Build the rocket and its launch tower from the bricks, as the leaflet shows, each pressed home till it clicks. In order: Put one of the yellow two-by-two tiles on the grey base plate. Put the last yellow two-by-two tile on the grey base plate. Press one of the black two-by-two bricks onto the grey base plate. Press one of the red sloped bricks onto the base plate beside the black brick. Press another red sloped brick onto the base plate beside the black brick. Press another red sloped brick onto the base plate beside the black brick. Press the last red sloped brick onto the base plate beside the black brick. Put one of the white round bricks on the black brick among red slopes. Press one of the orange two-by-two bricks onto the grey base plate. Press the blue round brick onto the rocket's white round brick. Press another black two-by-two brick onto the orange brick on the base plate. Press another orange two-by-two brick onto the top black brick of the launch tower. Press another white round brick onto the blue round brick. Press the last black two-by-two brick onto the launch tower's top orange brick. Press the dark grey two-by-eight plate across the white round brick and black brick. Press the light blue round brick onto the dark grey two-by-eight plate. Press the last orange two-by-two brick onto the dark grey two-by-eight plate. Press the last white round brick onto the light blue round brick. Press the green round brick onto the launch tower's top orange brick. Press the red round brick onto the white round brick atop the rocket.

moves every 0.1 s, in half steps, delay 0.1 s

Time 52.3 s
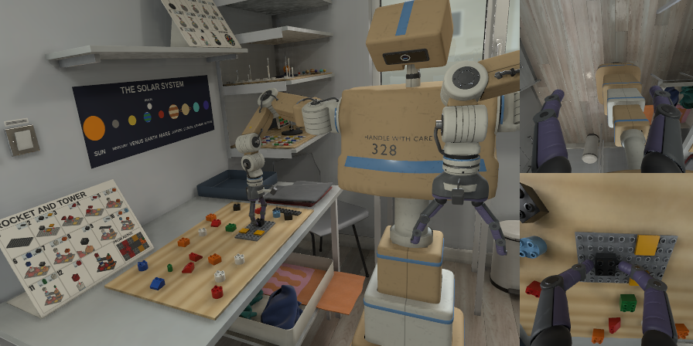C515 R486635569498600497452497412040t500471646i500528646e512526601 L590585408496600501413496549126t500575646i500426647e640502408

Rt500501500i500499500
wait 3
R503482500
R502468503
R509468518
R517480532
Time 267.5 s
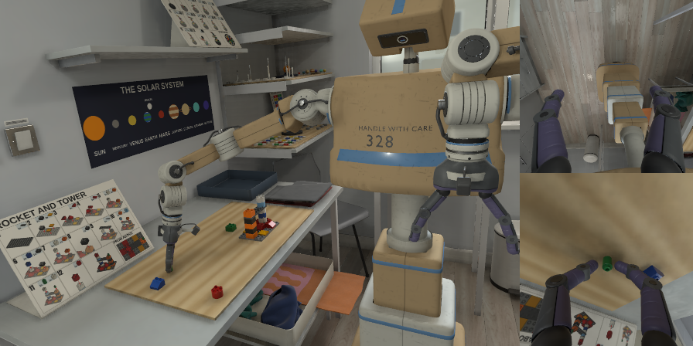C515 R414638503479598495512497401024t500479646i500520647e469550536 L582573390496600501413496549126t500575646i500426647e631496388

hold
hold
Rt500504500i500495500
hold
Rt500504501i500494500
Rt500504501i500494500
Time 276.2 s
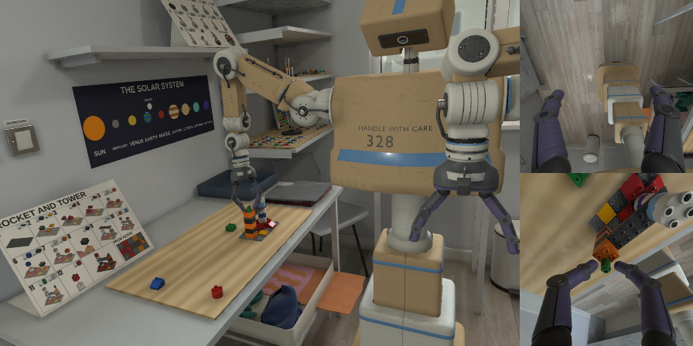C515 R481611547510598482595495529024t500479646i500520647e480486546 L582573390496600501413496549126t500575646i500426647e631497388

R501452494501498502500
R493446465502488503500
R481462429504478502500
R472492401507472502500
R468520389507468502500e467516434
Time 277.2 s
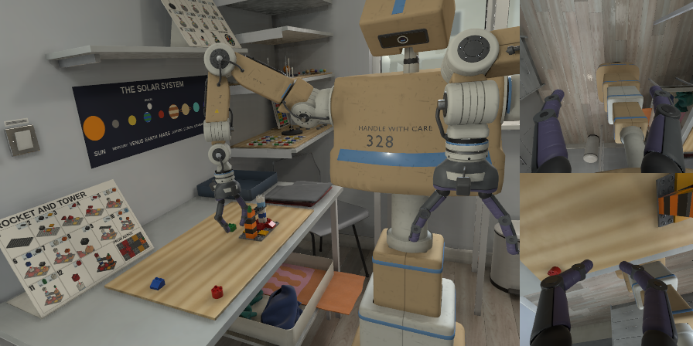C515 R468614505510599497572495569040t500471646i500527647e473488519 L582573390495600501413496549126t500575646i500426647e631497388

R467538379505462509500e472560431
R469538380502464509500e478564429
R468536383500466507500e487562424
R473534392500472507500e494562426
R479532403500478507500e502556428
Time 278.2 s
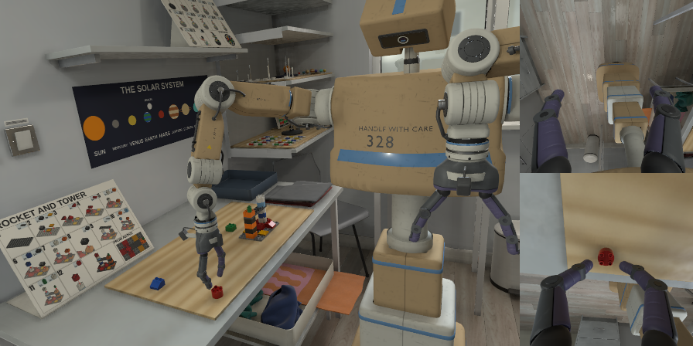C515 R456629466502600502542497591040t500471646i500527647e470508490 L582573390495600501413496549126t500575646i500426647e631496388

hold
hold
R503500500e516496468
Re519494463
hold
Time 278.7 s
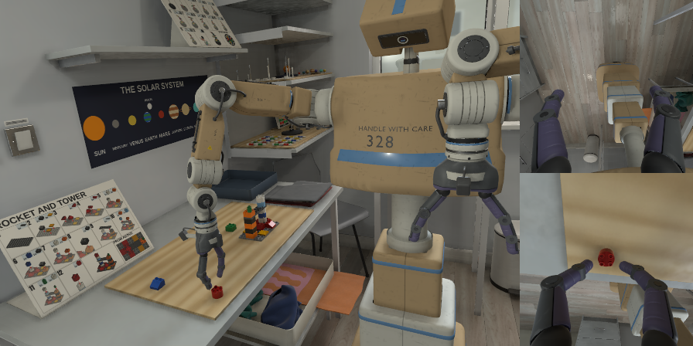C515 R456630466502600502542497591040t500471646i500527647e472507486 L582573390496600501413496549126t500575646i500426647e631497388

hold
hold
hold
hold
L503504500
R503494500e502504499 L503514500e494520499
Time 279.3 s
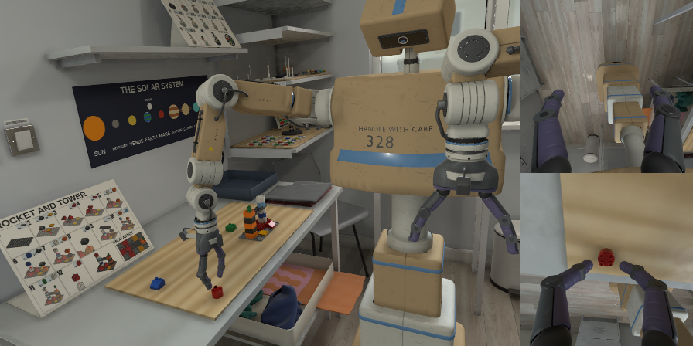C515 R456630466502600502542497591040t500471646i500527647e472507486 L582573390495600501413496549126t500575646i500426647e631497388

Re504506502 L504524502e496532498
Re505508506 L504530502e497538500
Re505508506 L504532502e496536501
R504496502e505510506 L504530502e496534501
Re505510504 L504526502e496530501
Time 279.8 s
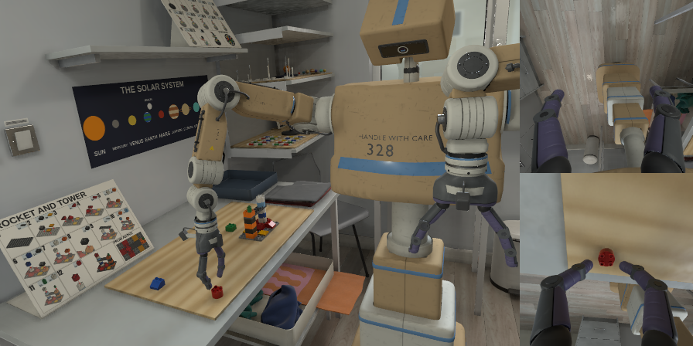C515 R456629466502600502542497591040t500471646i500527647e473508488 L582580390496600501413496549126t500575646i500426647e631504388

R502500503 L503520500e497524500
R501498502 L503508500e494516499
Le496506501
hold
hold
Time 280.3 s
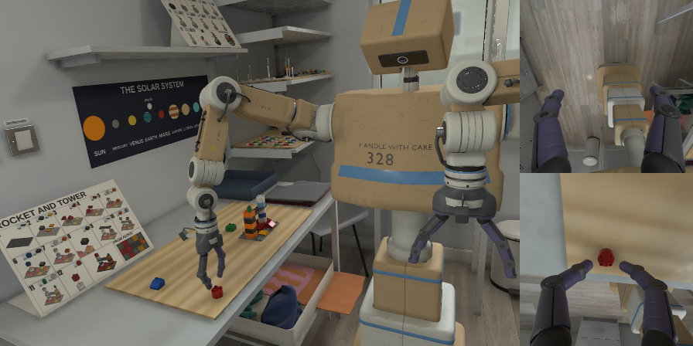C515 R456630466502600502542497591040t500471646i500527647e474509489 L582585390496600501413496549126t500575646i500426647e631508388

R503500500
R505514496e494520495
R506528495501498502500e486536498
R505530496e486538498
R504526502500500500500e489534499
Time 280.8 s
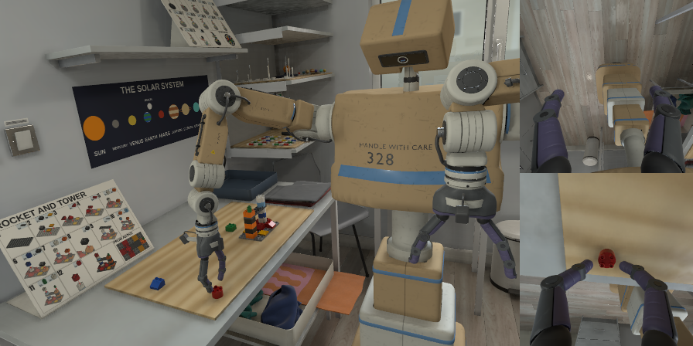C515 R457634465502600503541497591040t500471646i500527647e472514489 L582585390495600501413496549126t500575646i500426647e631508388

R503516500e493522500
R502510503e494518502
Re497510500
hold
hold
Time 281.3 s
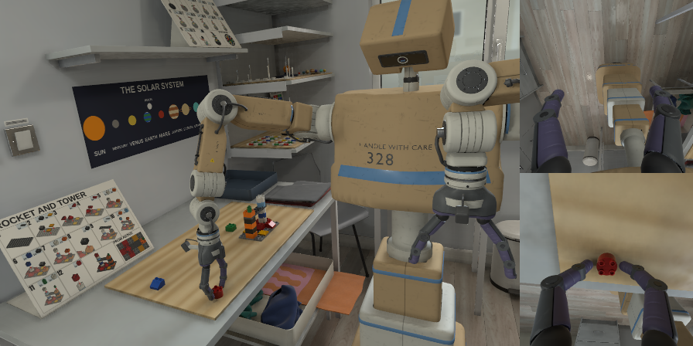C515 R456638465502600503541497591040t500471646i500527647e470517490 L582585390495600501413496549126t500575646i500426647e631508388

hold
R504496499
Rt500507500i500494500e497508502
Rt500513500i500488500
R504498502t500513500i500488500
Rt500501499i500498499
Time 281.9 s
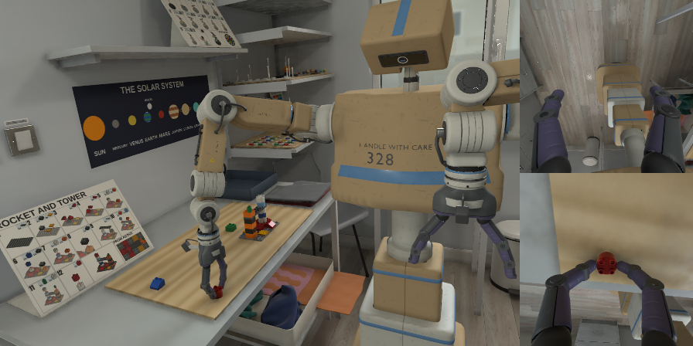C515 R457638465502600502541497591028t500478647i500523647e470518491 L582585390496600501413496549126t500575646i500426647e631508388

Rt500503497i500493496
Rt500507496i500488495
Rt500509497i500487496
Rt500509497
hold
hold
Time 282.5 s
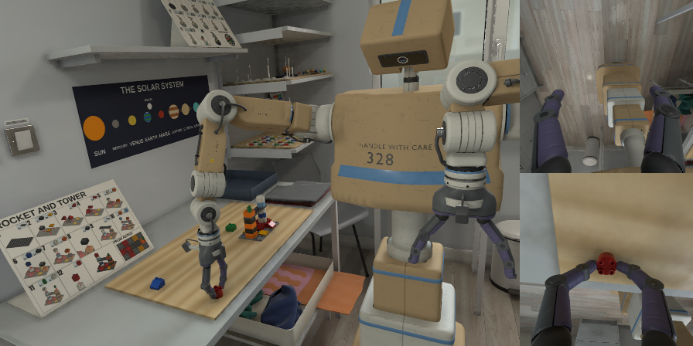C515 R457638465502600503541497591027t500478646i500522646e470518491 L582585390496600501413496549126t500575646i500426647e631508388

R503492500 L504494502
R503478500e500486500 L504480502e496484501
R503462500e500470500 L504464502e497466502
R503446500e502456499 L503448500e495454504
R502442503e503452500 L504444502e496452505
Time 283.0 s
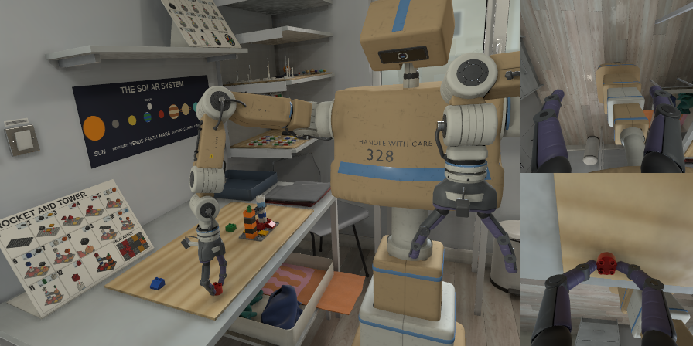C515 R457634465502600502541497591027t500479646i500522646e470514492 L582581390495600501413496549126t500575646i500426647e631504388

R501444502e502454499 L502446503e496454505
R501452502e502458496 L502452503e495456504
R503458500e501464494 L503460500e494462502
R503462500e500466493 L503464500e496462501
R504478502e500482493 L504480502e496478498
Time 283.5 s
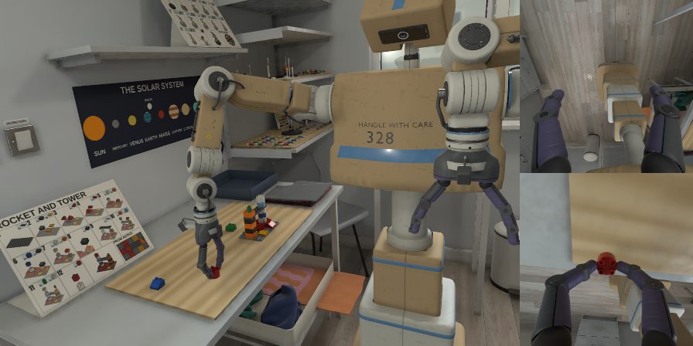C515 R457621465502600502541497591027t500479646i500522646e470502492 L581568390495600501413496549126t500575646i500426647e631492389

L504492502
hold
hold
hold
R509484518500504500500e495494519
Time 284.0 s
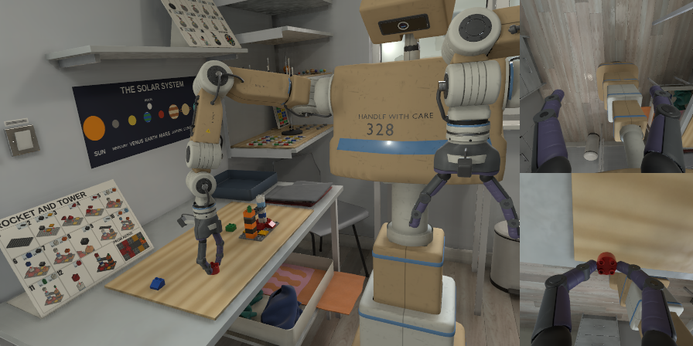C515 R457619465502600503541497591027t500479646i500522646e470499492 L581566390496600501413496549126t500575646i500426647e631490388

R514472537500508500500e488484547
R522466569498520501500e484476575
R530466595500532500500e487474591
R536468613500542500500
R540470618502548499500
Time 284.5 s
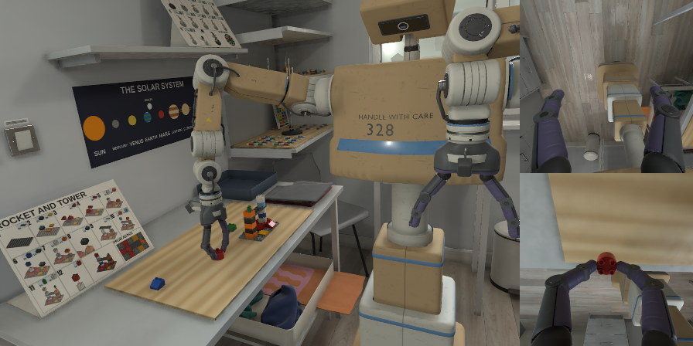C515 R461613478502600502553498585027t500479646i500522646e467495507 L582566390496600501413496549126t500575646i500426647e631490388

R541472620503552500500
R542470617503554500500e522478607
R542470617502556499500e534460587
R540470621502558499500e546444566
R538468622502560499500e552438551
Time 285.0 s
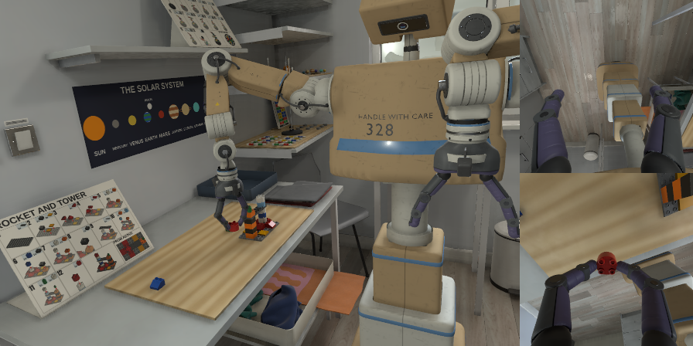C515 R472606509503600500588498548027t500479646i500522646e474485539 L582566390496600501413496549126t500575646i500426647e631490388

R541468622502560499500
R541468622502560499500
R540470618502558499500
R540472621502556499500e556458530
R540474618502552499500e548468523
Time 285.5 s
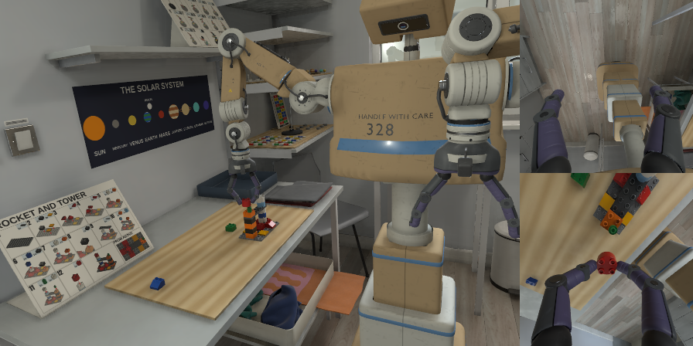C515 R482599539503600498600497497026t500479646i500522646e489472551 L582566390496600501413496549126t500575646i500426647e631490388

R541472620502550499500e549472525
R542474617502548499500
R535500599502540499500
R525528572500530500500
R513540540502518499500
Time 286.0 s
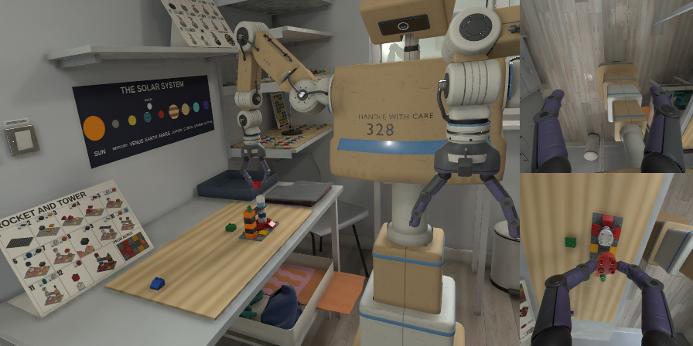C515 R490595564502600498592497460026t500479646i500522646e498468557 L582566390495600501413496549126t500575646i500426647e631490388

R507534515503508500500
R504520502
hold
R503498500500500500500
hold
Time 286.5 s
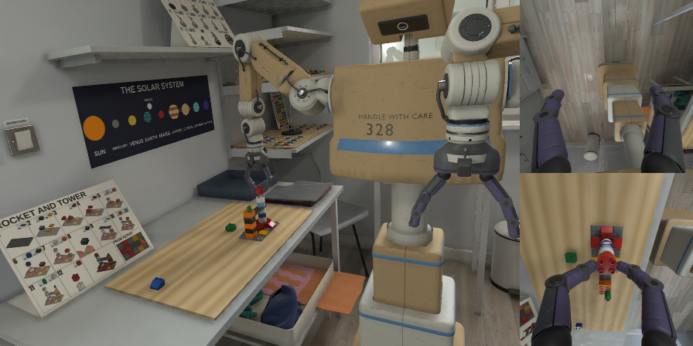C515 R492602569502600498588497453026t500479646i500522646e496475563 L582566390496600501413496549126t500575646i500426647e631490388

hold
R500502500t500510497i500484495
R499506498502502499500t500514495i500479491
R500506497t500515495i500478491
R502504499
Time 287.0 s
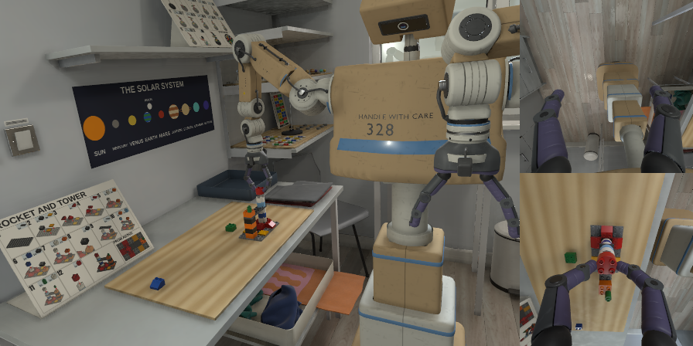C515 R491603569503600498588497452026t500479646i500521646e495476563 L582566390496600501413496549126t500575646i500426647e631490388

hold
hold
hold
R504498502
R504498502498498501500
R504500502
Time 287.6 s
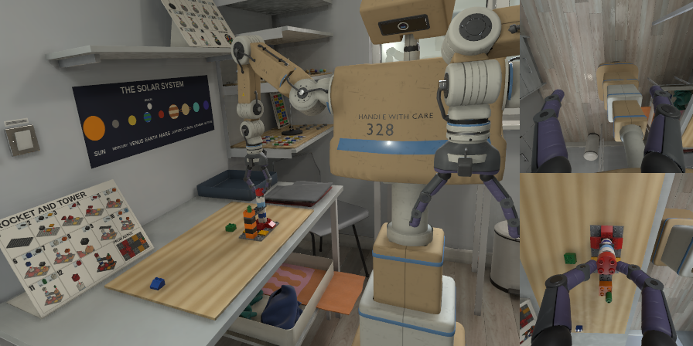C515 R491604569503600499588497452025t500479646i500521646e494477563 L582566390495600501413496549126t500575646i500426647e631490388

R504502502
R503504500
R503506500
R503506500
R503508500
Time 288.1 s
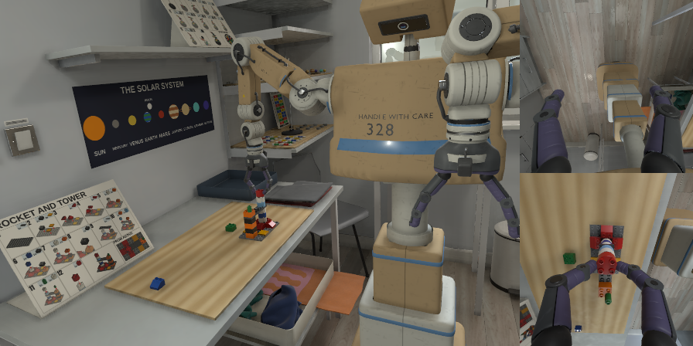C515 R491605569502600498588497453025t500479646i500521646e494478563 L582566390495600501413496549126t500575646i500426647e631490388

R503510500
R503510500
R503508500
hold
R503500500
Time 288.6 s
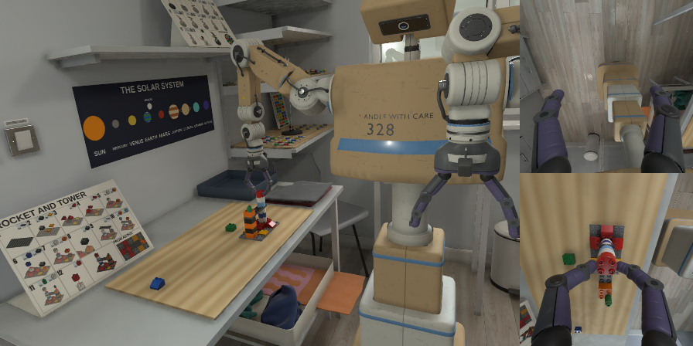C515 R491606569502600498588497453025t500479646i500521645e493479564 L582566390495600501413496549126t500575646i500426647e631490388

R503496500
R503496500
hold
hold
R503492500
R503488500
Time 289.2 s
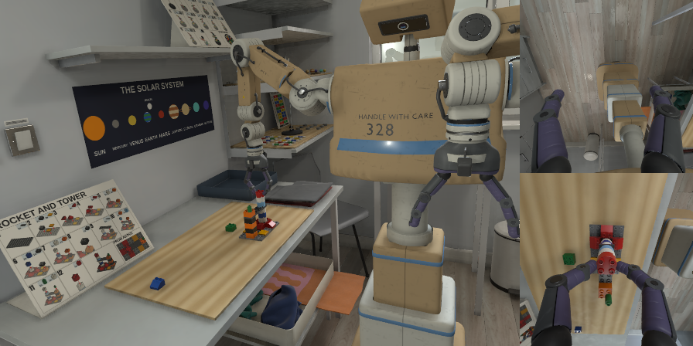C515 R491606569503600498588497453025t500479646i500521646e494479564 L582566390496600501413496549126t500575646i500426647e631490388

R504486502
R504488502
R503490500
hold
hold
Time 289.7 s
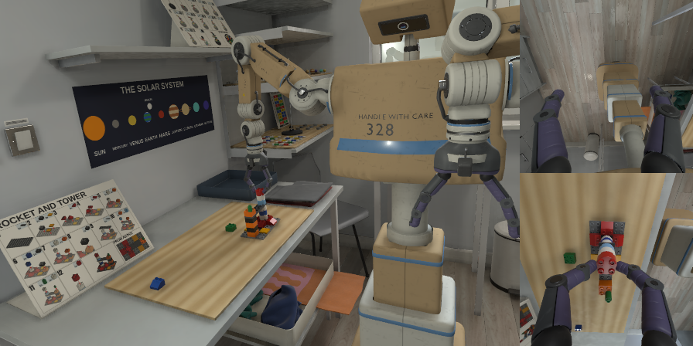C515 R491604569503600498588497453025t500479646i500521646e495477563 L582566390495600501413496549126t500575646i500426647e631490388

hold
R504500505
R506502508
R507504510
R509504511
R507502510
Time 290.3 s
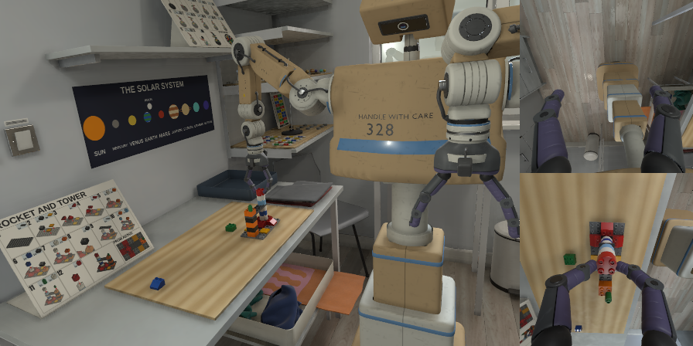C515 R492605570503600498588497453025t500479646i500521646e495478564 L582566390496600501413496549126t500575646i500426647e631490388

R506500508
hold
R504498502
R504498502
hold
hold
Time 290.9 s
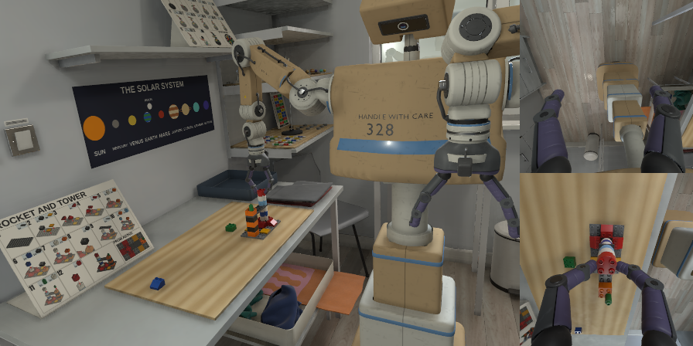C515 R493606571503600498588497453025t500479646i500521646e495479564 L582566390496600501413496549126t500575646i500426647e631490388

hold
R503500500
R503502500
R503506500
R503508500
R503510500
R503512500500500500500
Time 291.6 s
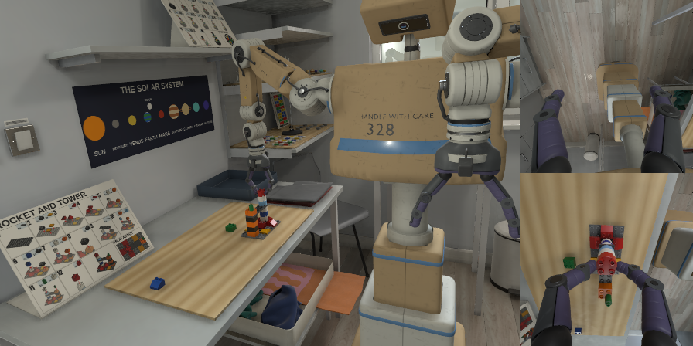C515 R493606571502600498588497453025t500479646i500521645e494479565 L582566390495600501413496549126t500575646i500426647e631490388

hold
Rt500515495i500479494
R503502500
R503496500
hold
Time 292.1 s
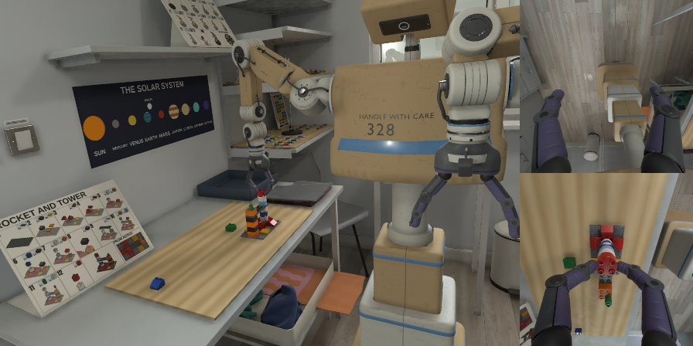C515 R493606571502600498588497453025t500479646i500521646e494480565 L582566390495600501413496549126t500575646i500426647e631490388

R503498500
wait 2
Rt500512496i500484495
Rt500504499i500494499
Rt500499500i500501500
Rt500497500i500503500
Rt500496500i500504500
hold
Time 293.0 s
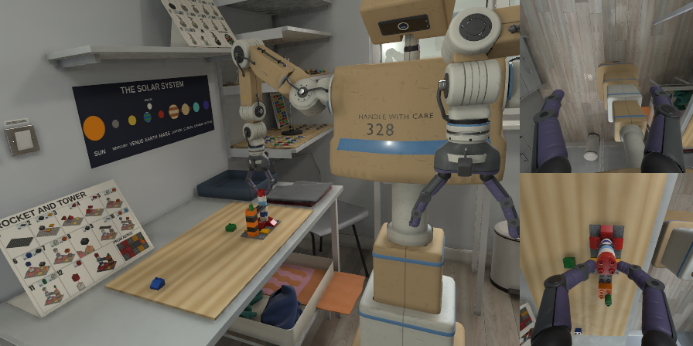C515 R493606571503600498588497453031t500476646i500523646e494479565 L582566390496600501413496549126t500575646i500426647e631490388

R503498500t500498500
Rt500498500i500502500
hold
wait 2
R498476494
R488456481
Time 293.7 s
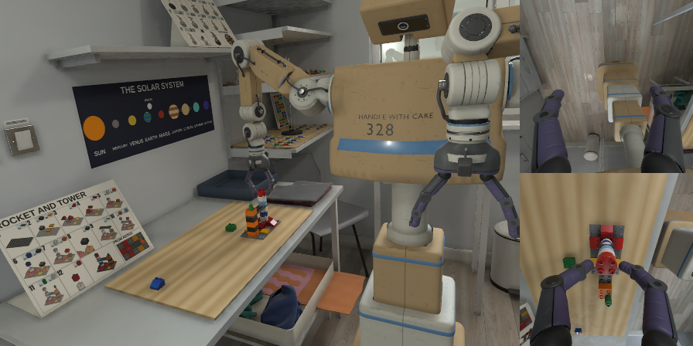C515 R493606571503600498588497453038t500472646i500527646e494479565 L582566390496600501413496549126t500575646i500426647e631490388

R471450449
R452458418t500494500i500506500
R439466398t500493500i500508500
R434472394
R432474391
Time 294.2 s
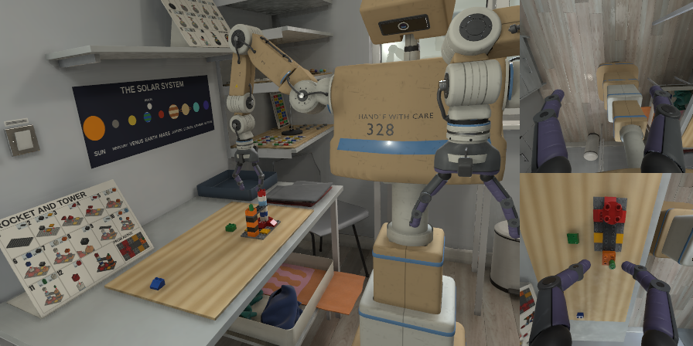C515 R480596551503600499588497453051t500466646i500533646e492469552 L581566390496600501413496549126t500575646i500426647e631490388

R434474392
R440476399
R447480412
R459484433
R477490460
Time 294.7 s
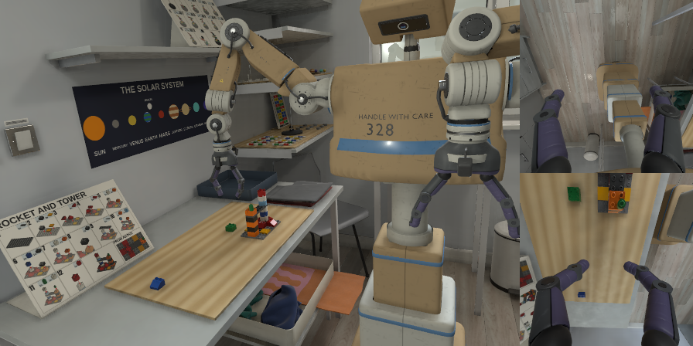C515 R465591527503600499588497453052t500466646i500534646e486469541 L582566390496600501413496549126t500575646i500426647e631490388

R491494482
R498496494
hold
R503496500
hold
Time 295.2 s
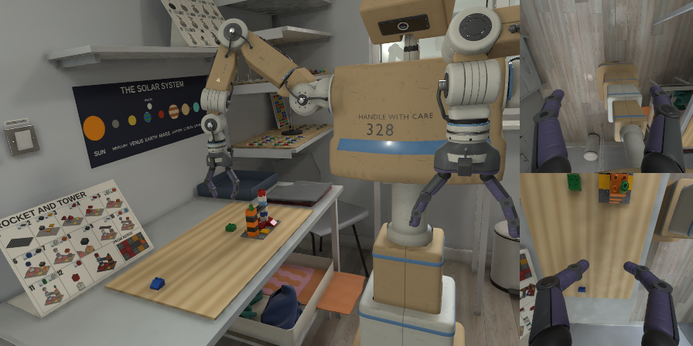C515 R463590525503600498588497453052t500466646i500534646e485469540 L582566390495600501413496549126t500575646i500426647e631490388

hold
hold
hold
hold
hold
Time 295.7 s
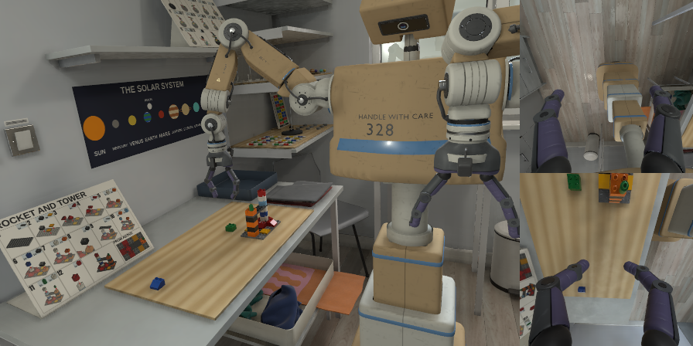C515 R463590525502600498588497453052t500466646i500534646e486469540 L582566390496600501413496549126t500575646i500426647e631490388

done
